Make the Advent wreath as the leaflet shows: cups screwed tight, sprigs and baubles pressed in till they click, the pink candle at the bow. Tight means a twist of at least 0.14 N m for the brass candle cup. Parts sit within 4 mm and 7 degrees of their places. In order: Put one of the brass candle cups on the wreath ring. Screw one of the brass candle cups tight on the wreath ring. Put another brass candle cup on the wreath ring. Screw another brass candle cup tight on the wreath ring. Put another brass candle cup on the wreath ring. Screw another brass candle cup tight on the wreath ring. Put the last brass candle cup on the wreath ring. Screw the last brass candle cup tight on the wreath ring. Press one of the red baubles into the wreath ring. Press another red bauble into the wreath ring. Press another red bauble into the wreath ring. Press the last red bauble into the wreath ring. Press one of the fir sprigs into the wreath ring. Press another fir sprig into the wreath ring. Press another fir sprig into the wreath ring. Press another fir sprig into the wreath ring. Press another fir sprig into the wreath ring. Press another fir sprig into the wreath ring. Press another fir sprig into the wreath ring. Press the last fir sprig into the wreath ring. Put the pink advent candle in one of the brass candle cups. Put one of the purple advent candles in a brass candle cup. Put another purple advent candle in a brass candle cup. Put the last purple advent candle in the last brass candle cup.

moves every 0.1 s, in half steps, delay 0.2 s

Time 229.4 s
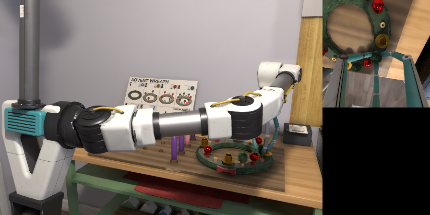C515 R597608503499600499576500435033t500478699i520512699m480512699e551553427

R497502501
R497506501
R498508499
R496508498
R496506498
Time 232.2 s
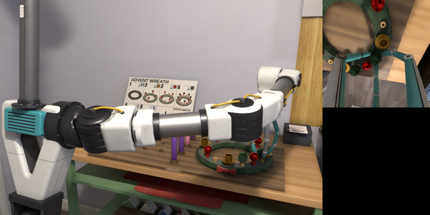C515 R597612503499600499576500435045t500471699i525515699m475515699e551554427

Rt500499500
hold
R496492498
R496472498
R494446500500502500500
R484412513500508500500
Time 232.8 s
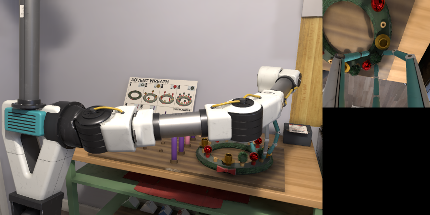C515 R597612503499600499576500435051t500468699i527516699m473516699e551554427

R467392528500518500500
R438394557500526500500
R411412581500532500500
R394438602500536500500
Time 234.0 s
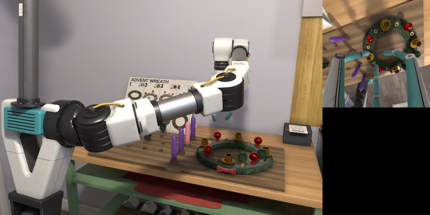C515 R559587542499600500531500405051t500468699i528516699m473516699e546542456

R381516612500548500500e450494603
R380518611502548501500e445500605
R380526609502548501500e438504606
R382528610503546499500
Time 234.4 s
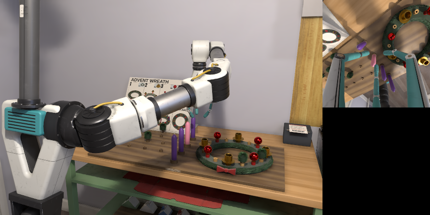C515 R539590562499600499503499400051t500468699i528516699m473516699e539539474

R383528612503546499500
R385532609503544499500
R389538604502542501500
R403546590500540500500
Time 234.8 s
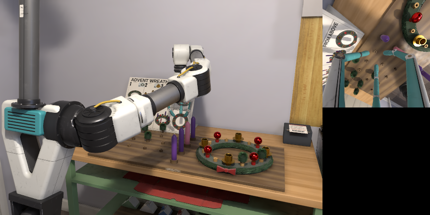C515 R519596582499600500475500403051t500468699i528516699m473516699e528540492

R420552575501536498500
R444552553503532499500
R466548531503526499500
R486530514503518499500
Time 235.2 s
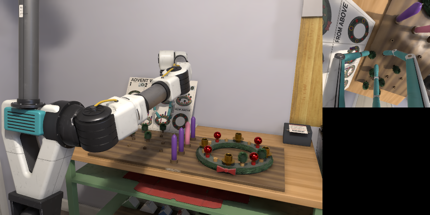C515 R503604598499600499453499412051t500468699i528516699m473516699e512543509

hold
hold
R497498497
hold
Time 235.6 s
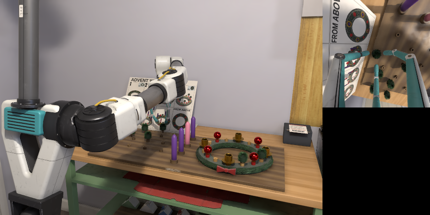C515 R501609601500600500445500417051t500468699i528516699m473516699e508546512

R497502497
R497520497
R499538497
R499544497
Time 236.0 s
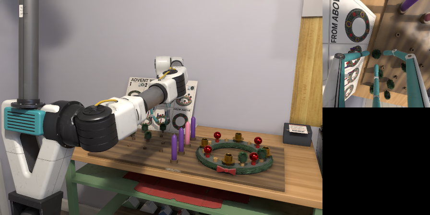C515 R501610601500600501445500417051t500468699i528516699m473516699e508547512

R499536497
R496520498
hold
hold
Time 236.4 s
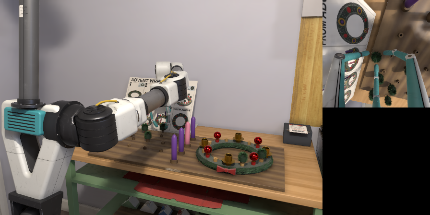C515 R501617601500600500445500417051t500468699i528516699m473516699e509550512

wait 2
Rt500504500i496497500m504497500
Rt500510500i491495500m508495500
Rt500503500i495497499m506497499
Ri500500501m501500500
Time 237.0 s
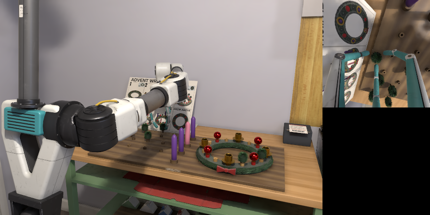C515 R501618601500600501445500417049t500470699i527516699m474515699e510551512

Rt500504499i494497498m506496498
Rt500513497i484491495m515491495
Rt500519495i476486492m523486492
Rt500519495i477486492m523487492
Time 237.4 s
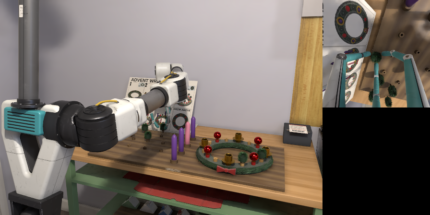C515 R501618601500600500445500417038t500474699i522513699m479512699e510551512

hold
hold
R499472497m522486492
R502442494t500517495
